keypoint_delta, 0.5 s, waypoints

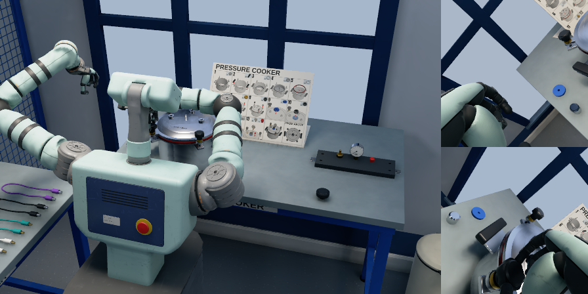R -254 891 1602, 0 100 -1, 22 1 98, 18, tips 13 18 91, 14 60 92, 6 37 54. L -475 783 1679, 0 100 0, -32 0 -95, 28, tips 13 -11 91, 13 -67 92, 6 -37 62. Base. Camera 1924, -1 52 85, 100 1 0

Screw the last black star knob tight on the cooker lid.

R499499500483501503515501499t499496500i500503500m500500501 L500500500498500496501500504t501500500i500500500m500500500 B500500500
